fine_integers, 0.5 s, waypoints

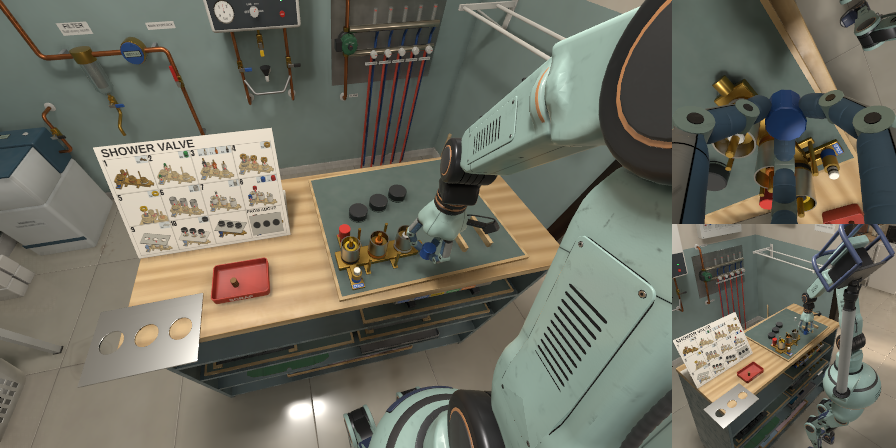R 322 -126 127, 0 0 -100, -40 92 0, 25, tips 0 -19 146, 19 11 146, -18 11 146. Base. Head -17 52. Camera 43 187 669, 59 -18 -78, -30 -96 0
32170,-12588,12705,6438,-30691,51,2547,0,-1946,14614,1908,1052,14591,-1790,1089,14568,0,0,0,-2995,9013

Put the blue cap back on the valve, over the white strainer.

34095,424,15705,10552,-29538,-25,1110,0,-711,14072,347,159,13769,-459,253,13917,9,10,0,-2995,9013
